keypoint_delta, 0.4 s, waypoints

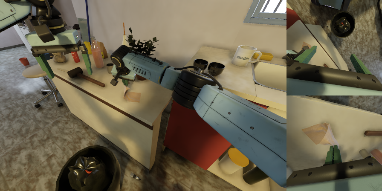R -99 368 551, -6 90 43, -97 -15 17, 2. L -242 188 347, 0 100 0, -98 0 -20, 110. Camera 1221, 0 64 77, 100 0 0

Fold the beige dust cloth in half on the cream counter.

R527508495490498504499498502 L500500500
